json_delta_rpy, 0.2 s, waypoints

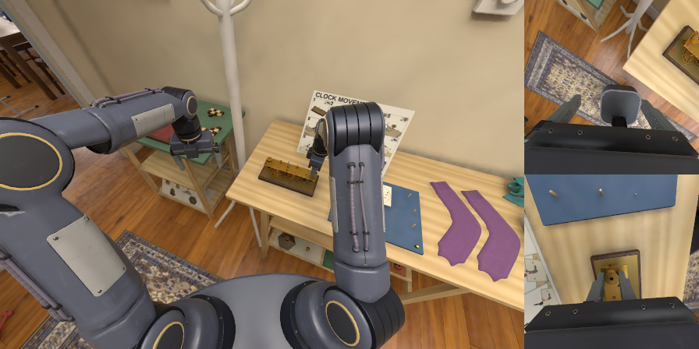R 552 -285 88, 0 0 -100, -84 54 0, 24. L 496 142 250, 0 0 -100, 0 -100 0, 110. Base. Camera 50 -10 736, 62 -7 -78, -11 -99 0

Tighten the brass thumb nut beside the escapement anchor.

{"right": {"position": {"x": -0.7, "y": 0.4, "z": 1.1}, "rotation": {"roll": -0.5, "pitch": 0.0, "yaw": -28.5}, "grip": 0.00}, "left": {"position": {"x": -0.1, "y": -0.2, "z": 0.1}, "rotation": {"roll": -0.1, "pitch": -0.1, "yaw": 0.0}}, "base": {"forward": -0.1, "left": 0.0, "turn_left": 0.0}}
